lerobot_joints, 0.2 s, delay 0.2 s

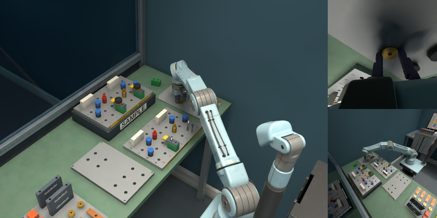R joints 34 60 -9 48 -18 86 -35, 611 -414 879, -1 -1 -100, -50 -87 1, 32. Torso joints 450. Base. Camera -135 823 2070, 42 -63 -66, -81 -58 4
{"j1.pos": 33.6, "j2.pos": 59.8, "j3.pos": -8.6, "j4.pos": 48.2, "j5.pos": -17.9, "j6.pos": 86.3, "j7.pos": -35.2, "grip.pos": 45, "t1.pos": 449.7, "forward.pos": 0.0, "left.pos": 0.0, "turn_left.pos": 0.0}

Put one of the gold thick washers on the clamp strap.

{"j1.pos": 31.4, "j2.pos": 50.1, "j3.pos": -7.8, "j4.pos": 62.8, "j5.pos": -16.8, "j6.pos": 79.7, "j7.pos": -35.1, "grip.pos": 31, "t1.pos": 449.7, "forward.pos": 0.0, "left.pos": 0.0, "turn_left.pos": 0.0}
